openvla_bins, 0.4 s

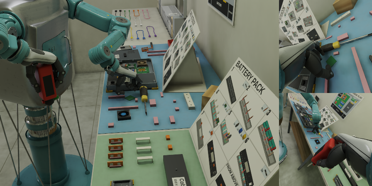R -268 -26 933, 6 81 58, 79 -39 48, 35, tips 16 13 124, 23 63 126, 4 64 125. L -44 1 1331, 5 89 45, -85 27 -44, 26, tips 16 -18 106, 16 -76 108, 6 -44 74. Base. Camera 624, -5 -89 -45

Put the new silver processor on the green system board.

128 128 128 128 128 128 54 128 128 128 128 128 128 128 128 128 128 135 133 127 101 113 71 128 128 128 128 128 128 128 128 128 128 128 128
